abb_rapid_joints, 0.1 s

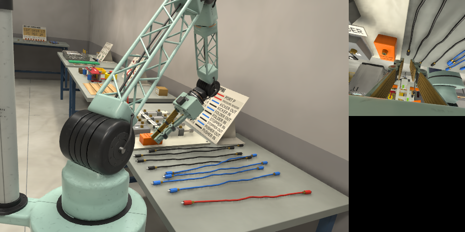R joints 27 41 110 23 71 15, 553 -127 77, -37 60 -70, -85 -53 -1, 25. Torso joints 19. Base. Camera -617 -176 534, 96 -1 -29, 3 -99 13
MoveAbsJ [27.0,41.2,110.0,23.0,71.0,14.9], vmax, fine, tool0;
g_MoveTo 24.6;
Set_torso [18.8];
Set_base [0.0,0.0,0.0];

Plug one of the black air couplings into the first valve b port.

MoveAbsJ [26.5,42.0,110.9,22.9,68.9,14.6], vmax, fine, tool0;
